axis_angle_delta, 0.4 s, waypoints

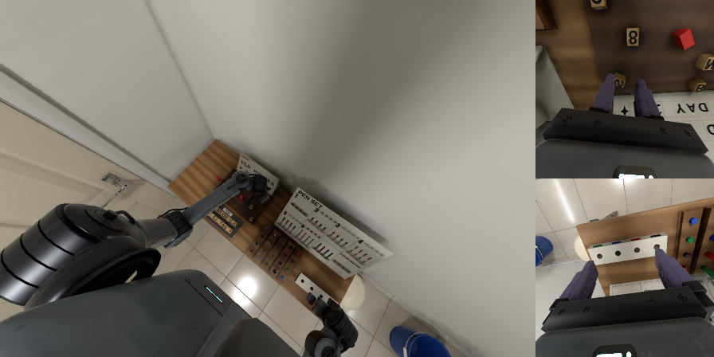R 160 -260 139, 0 0 -100, 0 100 0, 94. L 377 211 61, 0 0 -100, 26 97 0, 34. Base. Head 37 69. Camera 205 34 971, 29 22 -93, 60 -80 0

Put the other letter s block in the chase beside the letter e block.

right position: 0.0 0.0 0.0
left position: 1.6 -1.4 -0.6; rotation: 0.01 0.02 -1.00 9.5
base: 0.0 0.0 0.0
head: -0.1 0.0
